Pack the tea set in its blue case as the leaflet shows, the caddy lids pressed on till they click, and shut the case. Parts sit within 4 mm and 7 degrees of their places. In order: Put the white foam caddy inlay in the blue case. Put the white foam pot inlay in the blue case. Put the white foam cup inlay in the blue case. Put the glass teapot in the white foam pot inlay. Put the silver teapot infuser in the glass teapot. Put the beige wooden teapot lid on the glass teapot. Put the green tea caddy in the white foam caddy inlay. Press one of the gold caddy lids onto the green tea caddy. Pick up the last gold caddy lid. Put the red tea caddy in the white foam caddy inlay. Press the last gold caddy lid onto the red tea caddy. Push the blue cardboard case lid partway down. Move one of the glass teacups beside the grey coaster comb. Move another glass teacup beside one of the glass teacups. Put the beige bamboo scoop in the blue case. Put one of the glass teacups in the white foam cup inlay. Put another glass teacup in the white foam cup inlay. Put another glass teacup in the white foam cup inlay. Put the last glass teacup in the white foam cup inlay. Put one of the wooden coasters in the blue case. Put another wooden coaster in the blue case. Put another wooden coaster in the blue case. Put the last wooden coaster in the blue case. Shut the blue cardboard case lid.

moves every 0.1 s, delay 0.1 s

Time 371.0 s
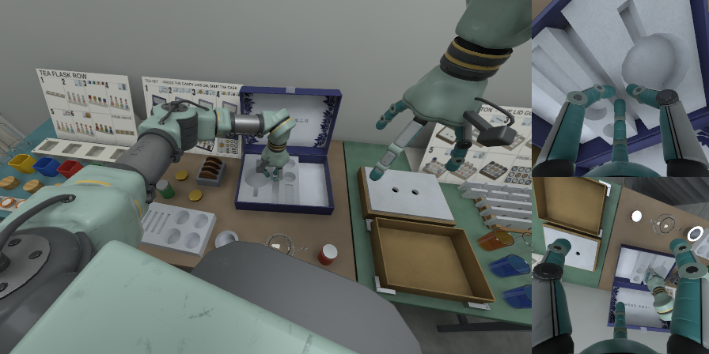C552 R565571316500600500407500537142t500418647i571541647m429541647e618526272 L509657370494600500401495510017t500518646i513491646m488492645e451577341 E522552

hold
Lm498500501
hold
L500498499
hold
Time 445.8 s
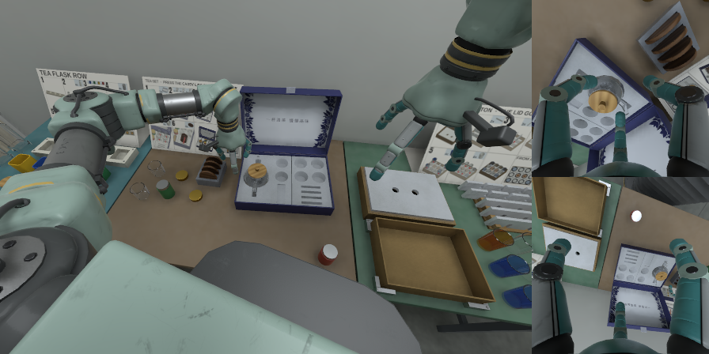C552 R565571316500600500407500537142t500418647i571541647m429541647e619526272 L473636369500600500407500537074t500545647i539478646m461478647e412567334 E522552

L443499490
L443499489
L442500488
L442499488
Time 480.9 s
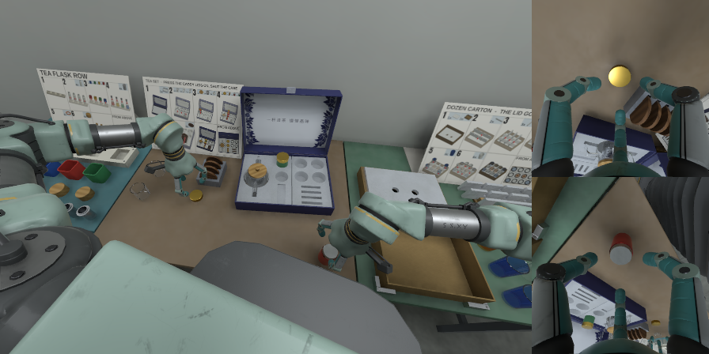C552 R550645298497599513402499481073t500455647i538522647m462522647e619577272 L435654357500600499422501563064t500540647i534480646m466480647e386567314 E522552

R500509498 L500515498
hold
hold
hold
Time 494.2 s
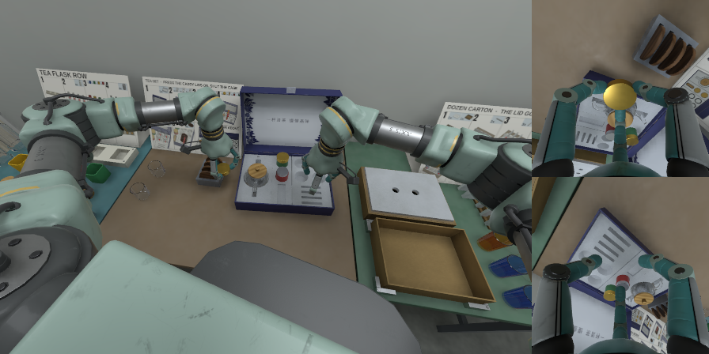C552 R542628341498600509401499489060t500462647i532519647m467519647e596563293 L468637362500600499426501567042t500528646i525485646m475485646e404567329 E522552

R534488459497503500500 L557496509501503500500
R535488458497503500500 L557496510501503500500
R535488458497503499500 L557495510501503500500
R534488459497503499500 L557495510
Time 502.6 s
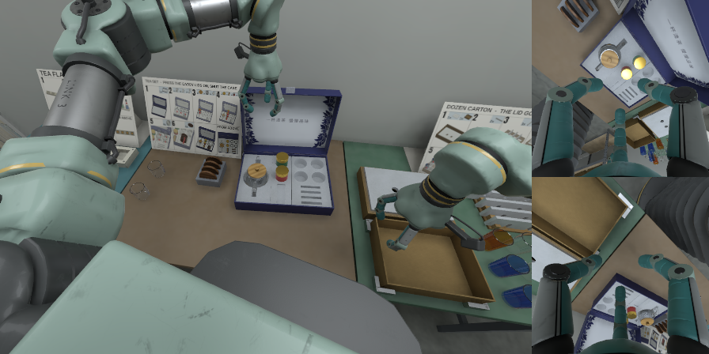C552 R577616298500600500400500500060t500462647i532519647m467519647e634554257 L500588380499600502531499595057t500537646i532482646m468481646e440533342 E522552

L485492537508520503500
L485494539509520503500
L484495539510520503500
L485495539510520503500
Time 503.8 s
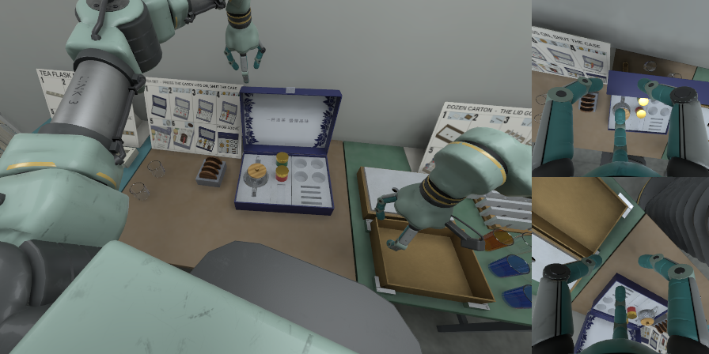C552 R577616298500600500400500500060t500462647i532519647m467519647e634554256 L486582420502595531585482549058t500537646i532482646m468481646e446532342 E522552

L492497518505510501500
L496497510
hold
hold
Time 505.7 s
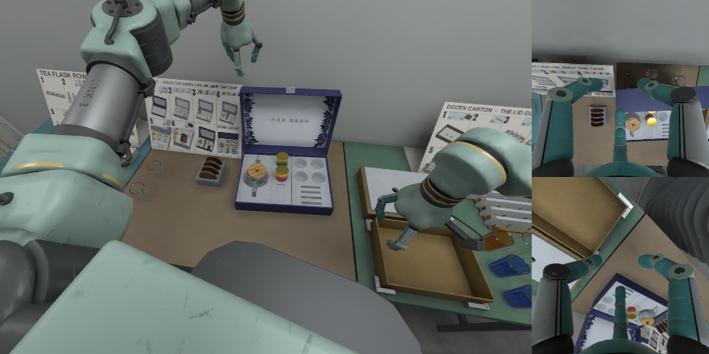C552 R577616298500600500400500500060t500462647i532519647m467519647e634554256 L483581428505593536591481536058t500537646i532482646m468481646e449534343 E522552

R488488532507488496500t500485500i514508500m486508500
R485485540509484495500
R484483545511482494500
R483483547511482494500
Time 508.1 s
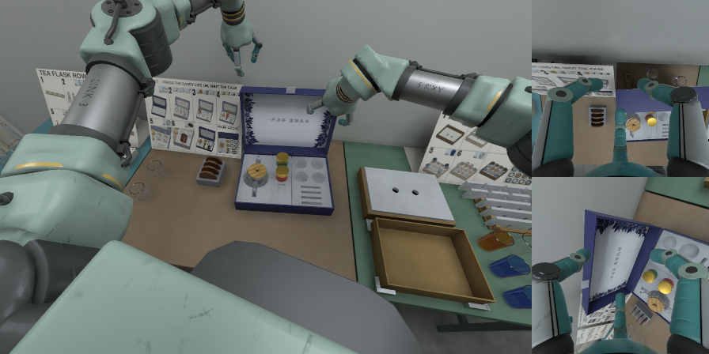C552 R550594386502574567471565430094t500445647i547527647m452528647e595545293 L484581428505593536591481536058t500537646i532482646m468481646e449534342 E522552

R493507529509486488500
R495506526508488489500
R496504520507490492500
R497503514505493494500
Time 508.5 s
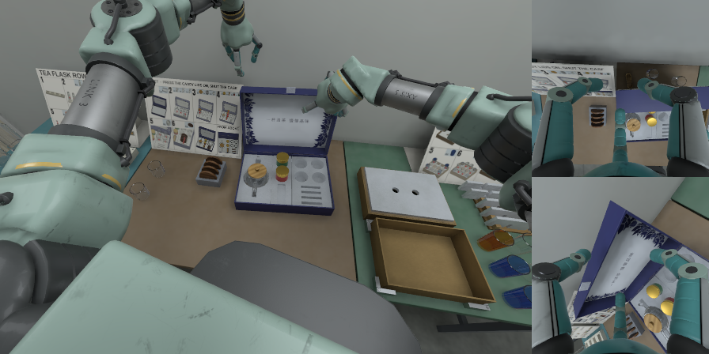C552 R547597397500567574492574433094t500445647i547527647m452528647e589549296 L484581428505593536591481536058t500537646i532482646m468481646e449534342 E522552

R498501507
R500500502502498498500
hold
hold
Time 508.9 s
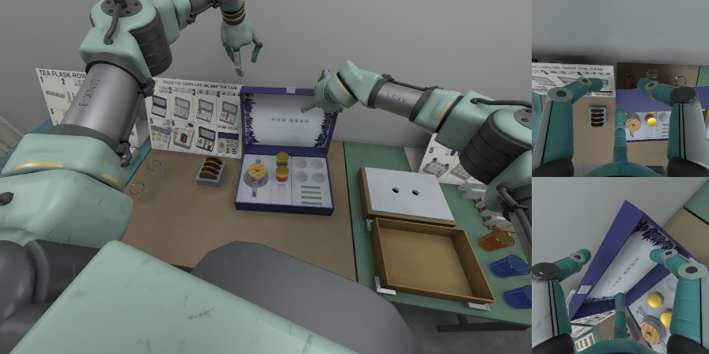C552 R546598401499564577500577436094t500445647i547527647m452528647e587552297 L484581428505593536591481536058t500537646i532482646m468481646e449534342 E522552

R501498498
hold
R500499500
R500502503500501501500
R500506508
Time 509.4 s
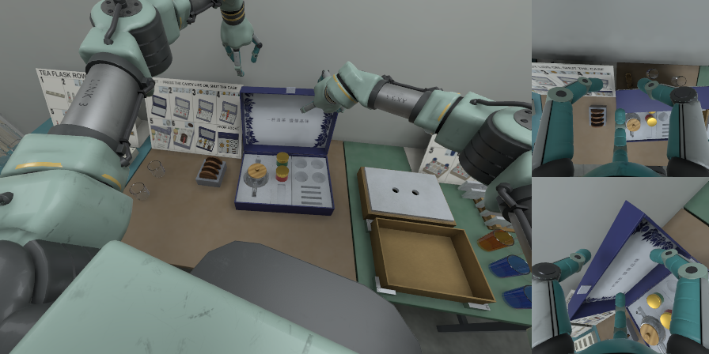C552 R546598401499563578501578437094t500445647i547527647m452528647e587552297 L484581428505593536591481536058t500537646i532482646m468481646e449534342 E522552

R500509512500502502500
R500511515501502502500
R501511516501503502500
R500511516
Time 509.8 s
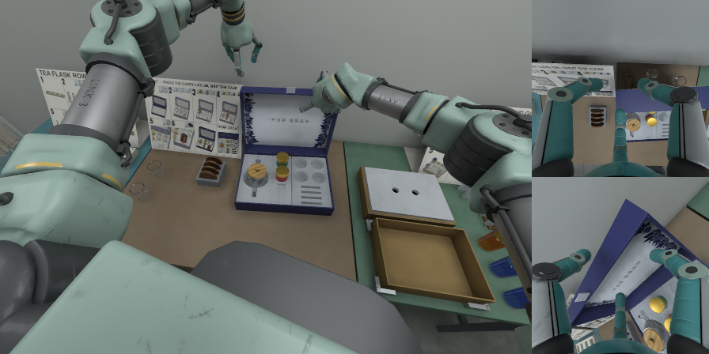C552 R546601406499563577499577437094t500445647i547527647m452528647e583555299 L484581428505593536591481536058t500537646i532482646m468481646e449534342 E522552

R500511515
R500512514
R500514514
R500513513
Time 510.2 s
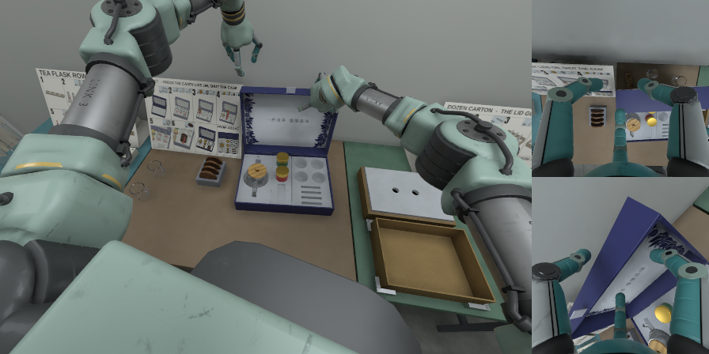C552 R546606412500563578496578437094t500445647i547527647m452528647e574559301 L484581428505593536591481536058t500537646i532482646m468481646e449534342 E522552

R501512511
R501510506501501500500
R501508501
R500505496
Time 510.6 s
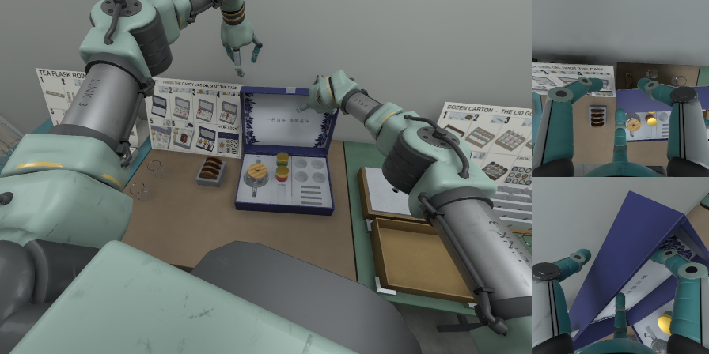C552 R546611417500563578496578437094t500445647i547527647m452528647e563564302 L484581428505593536591481536058t500537646i532482646m468481646e449534342 E522552

hold
R500500494500500500500
hold
hold
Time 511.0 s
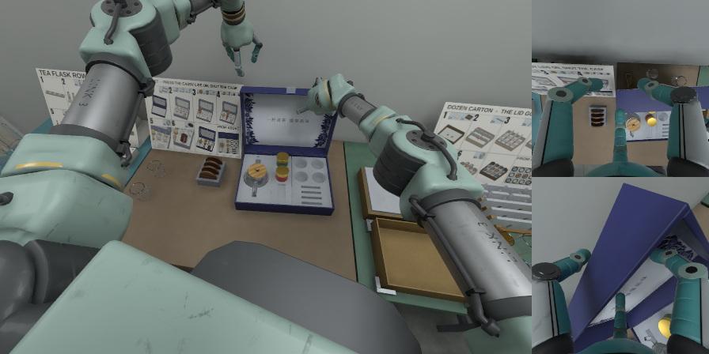C552 R546613418501563578496578437094t500445647i547527647m452528647e561565302 L484581428505593536591481536058t500537646i532482646m468481646e450534342 E522552

hold
R501497490499500500500
R501496485498500500500
R502494479496500500500
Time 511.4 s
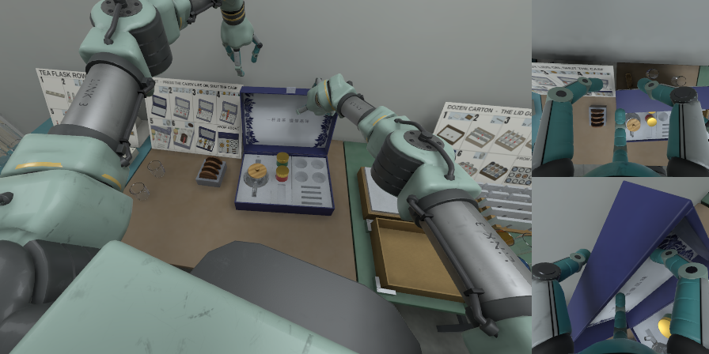C552 R546613417500563578496578437094t500445647i547527647m452528647e561565302 L484581428505593536591481536058t500537646i532482646m468481646e450534342 E522552

R501492475494499500500
R500491473493499500500
R499491473492499500500
R499491474492499500500
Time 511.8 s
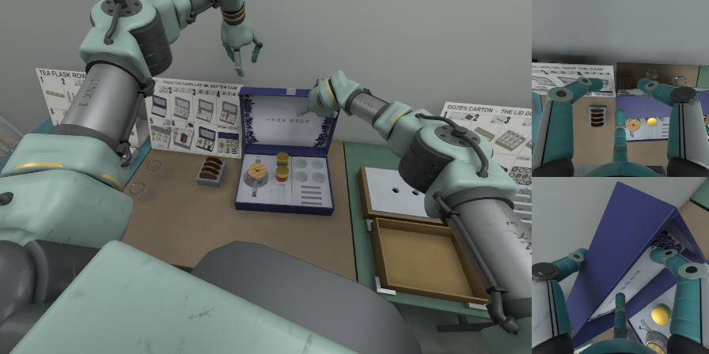C552 R546611411500567574497574433095t500443647i547527647m452528647e571561301 L484581428505593536591481536058t500537646i532482646m468481646e449534342 E522552

R499492475492499501500t500502500
R500492474492499501500t500503500
R500493474492500500500e510485498
R499493474492500500500t500503500
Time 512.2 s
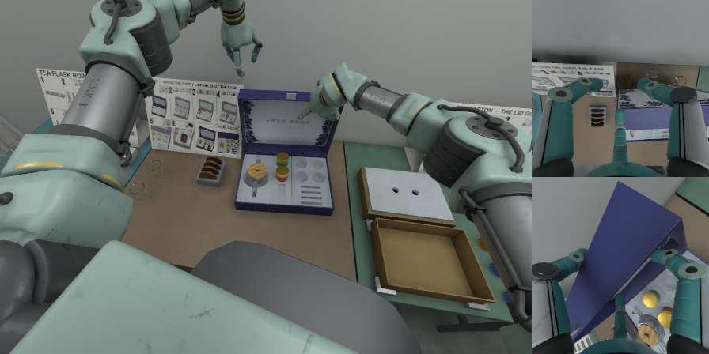C552 R545609403499574568497568426095t500444647i547527647m452528647e578556300 L484581428505593536591481536058t500537646i532482646m468481646e450534342 E522552

R499493474492500500500
R498494473492500500500t500503500
R499495473492500500500
R499495473493499500500
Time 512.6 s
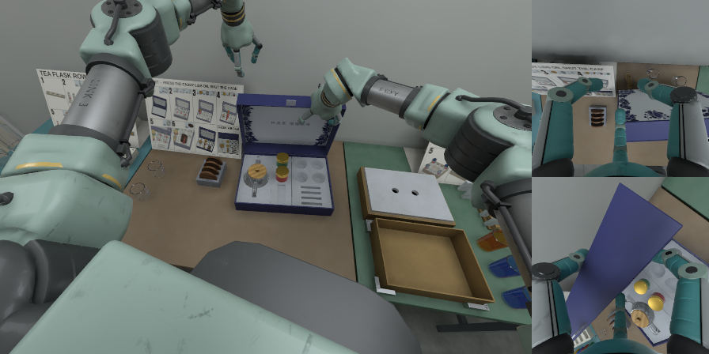C552 R545608395499579561497561421094t500445647i547527647m452528647e583551299 L484582428505593536591481536058t500537646i532482646m468481646e449534342 E522552

R499496474493498500500
R499497474493498500500
R500497474493498500500
R499498474494497500500t500500499
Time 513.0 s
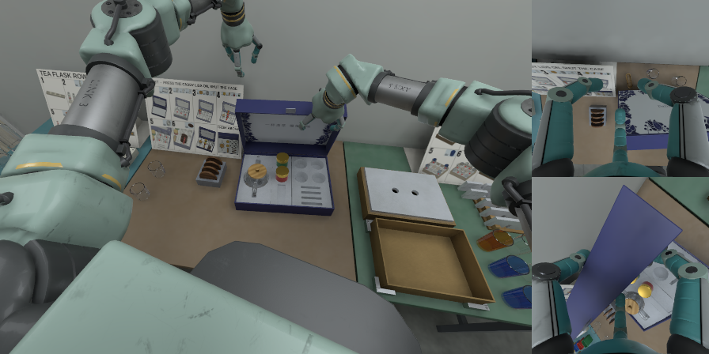C552 R544607387499584554498554416093t500446647i547527647m452528647e587547297 L484582428505593536591481536058t500537646i532482646m468481646e449534342 E522552

R499499474496496499500t500499500
R499500476498494499500
R499502479499493499500
R499502482500493499500
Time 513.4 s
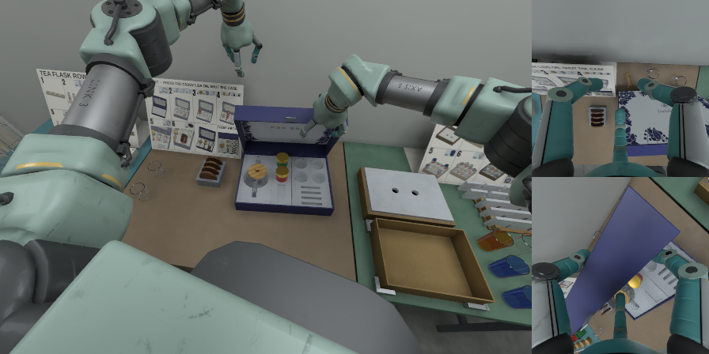C552 R544607378497587550503550413093t500446646i547527647m452528647e591545295 L484582428505593536591481536058t500537646i532482646m468481646e449534342 E522552

R499502484500494499500
R499502487501495500500
R500501491501496500500
R500500494
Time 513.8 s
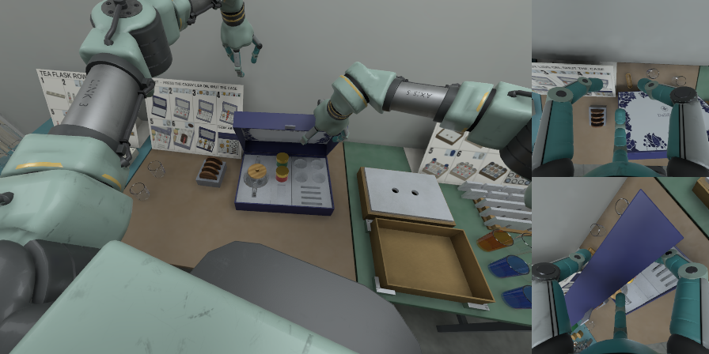C552 R543608373494587549509550414094t500446647i547527647m452528647e595545294 L484582428505593536591481536058t500537646i532482646m468481646e449534342 E522552

hold
R500499497
hold
hold
hold
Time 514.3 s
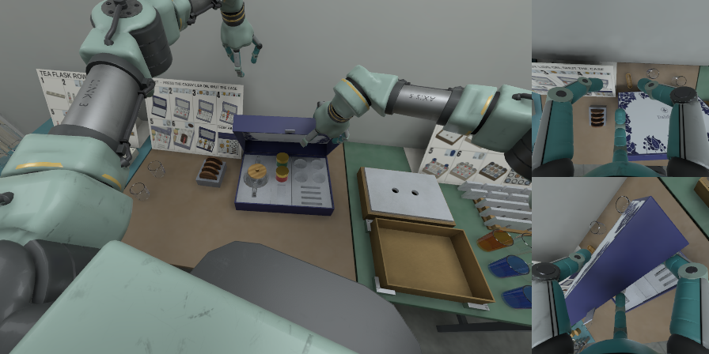C552 R543609372493587550511550414094t500446647i547527647m452528647e596545293 L484582428505593536591481536058t500537646i532482646m468481646e449534342 E522552

hold
R502498497
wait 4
Rt500496501i496498500m504498500
Rt500492500
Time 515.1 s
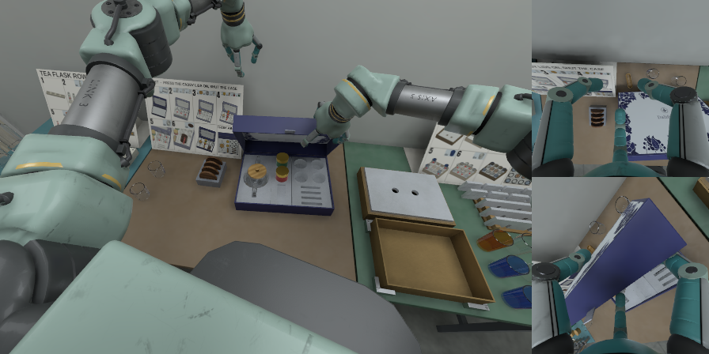C552 R543608372493587550511550414094t500446647i547527647m452528647e596545293 L484582428505593536591481536058t500537646i532482646m468481646e449534342 E522552

Rt500491499i497498500
Rt500491499
hold
Rt500496500
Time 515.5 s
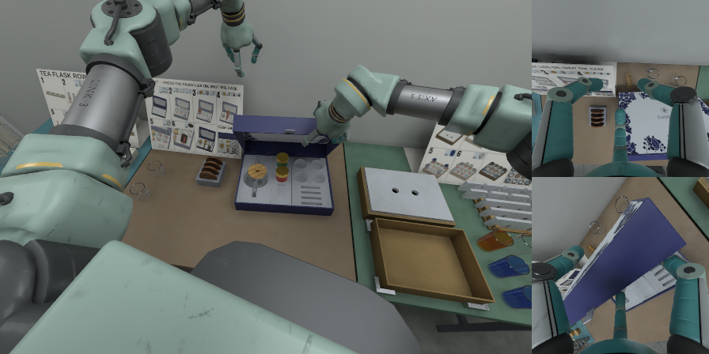C552 R543608372493587550511550414096t500435646i544526647m456526647e596545293 L484582428505593536591481536058t500537646i532482646m468481646e449534342 E522552

Rt500496500
Rt500496500
Rt500496500
Rt500496500
Rt500496500
Rt500496500
Rt500496500
Rt500496499
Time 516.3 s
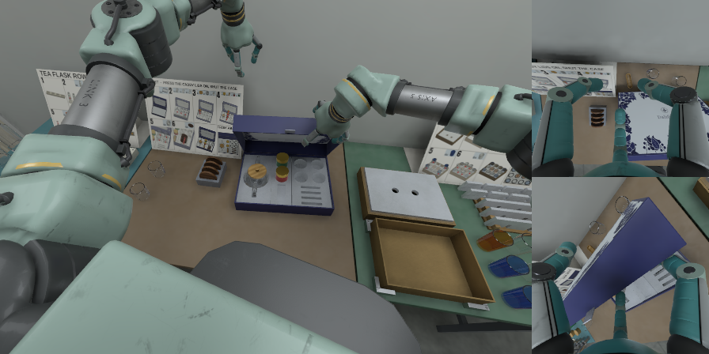C552 R543608372493587550511550414103t500424646i544526647m456526647e596545293 L484582428505593536591481536058t500537646i532482646m468481646e449534342 E522552

R501500496500499500500t500495499
R501502493501497500500t500496499
R501505488502494500500t500497500
R501508484503492501500t500497499
R501509481504491501500t500496499
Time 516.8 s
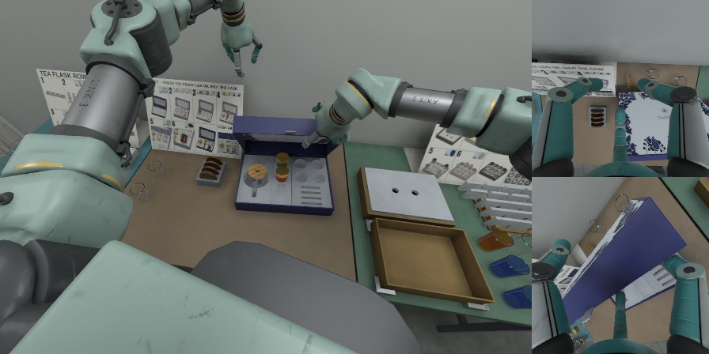C552 R543609370492586550514551415106t500418645i544526647m456526647e598546292 L484582428505593536591481536058t500537646i532482646m468481646e449534342 E522552

R500510479504490501500t500496499
R500511478504489501500t500497499
R499512477505489501500t500497499
R499513477505490502500t500496499
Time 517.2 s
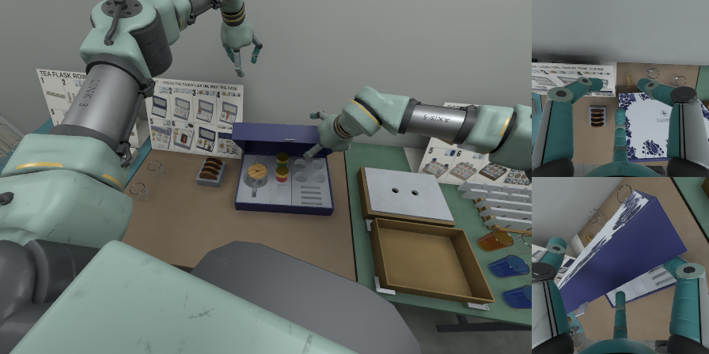C552 R543613364485584553523555419109t500414644i544526647m456526647e604549288 L484582428505593536591481536058t500537646i532482646m468481646e449534343 E522552

R499514476505491502500t500497499
R499515476505491502500t500497499
R499516475505491502500t500496498
R500517476505491503500
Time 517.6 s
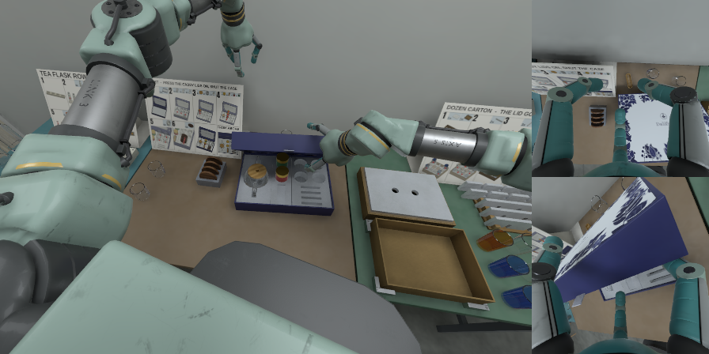C552 R542618357478580555530560426112t500410643i544526647m456526647e611555284 L483582428505593536591481536058t500537646i532482646m468481646e449534343 E522552

R500519477505492503500t500497498e516521484
R500519479505492503500t500497499i499499500
R500520480505492502500t500498499
R500521480505492503500t500498499
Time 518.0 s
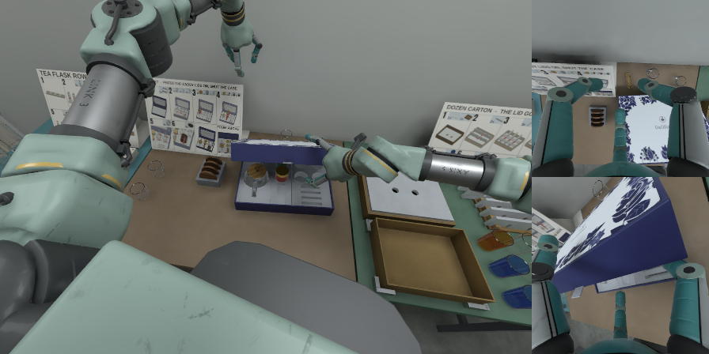C552 R542624350470576557535565433115t500405640i544526647m456526647e616561278 L484581428505593536591481536058t500537646i532482646m468481646e449534343 E522552

R500521481505493503500t500497498
R500522482504493503500t500498499
R500523483504494503500t500498499
R500524485505494503500i501500500
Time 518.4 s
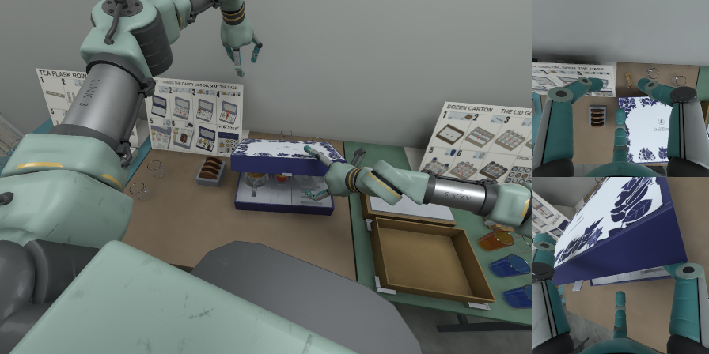C552 R542631344462572559539570440116t500402639i543525647m456526647e620570272 L484581428505593536591481536058t500537646i532482646m468481646e449534343 E522552

R500524485505494503500i502500500
R501524486505494503500
R502524487505495504500
R502524489505496504500i502500499e502531478
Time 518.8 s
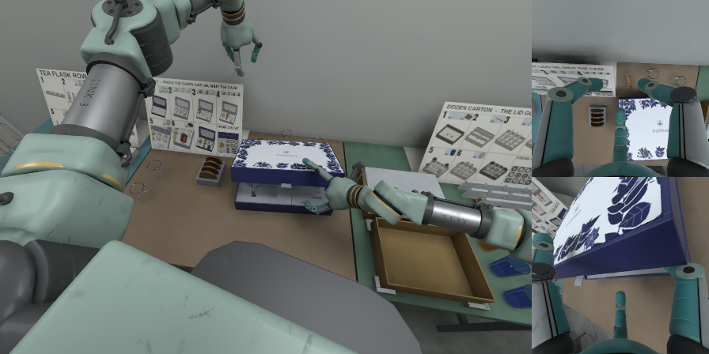C552 R541639340456567560540574446118t500401638i544525647m456526647e623579266 L483581428505593536591481536058t500537646i532482646m468481646e449534343 E522552

R502522491505496504500i502499499e500533478
R501519493504497503500i501499499
R501515495503498502500i500499500e497523485
R500509496i499499501
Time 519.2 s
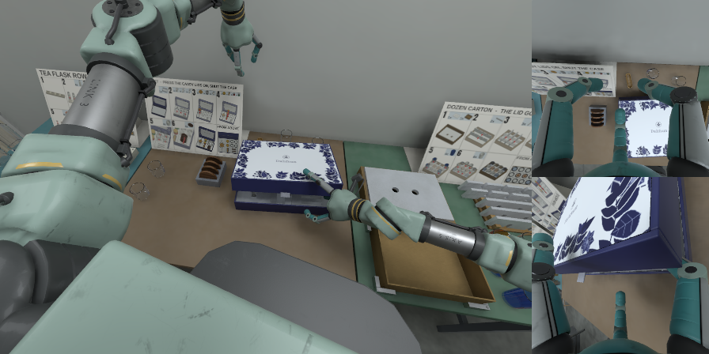C552 R542647337450562561539578452118t500401638i545525646m456526647e623589258 L483581428505593536591481536058t500537646i532482646m468481646e450534343 E522552

Ri498499502
Ri496499502
hold
hold
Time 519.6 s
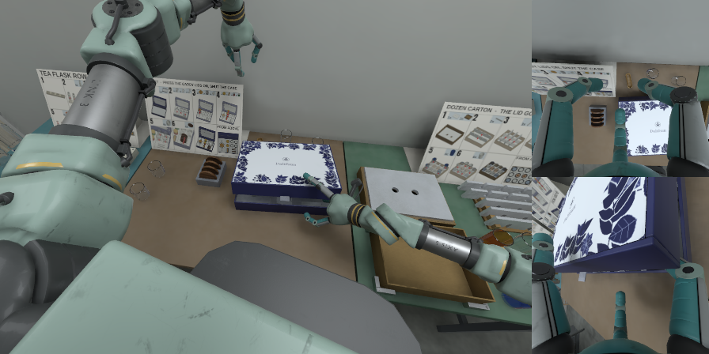C552 R542650336449561561539580453117t500401638i543525647m456526647e623594255 L484581428505593536591481536058t500537646i532482646m468481646e449534343 E522552

Ri500499499
Ri503500498
R498498499i504500498
Ri505499498
R498498500i506499499
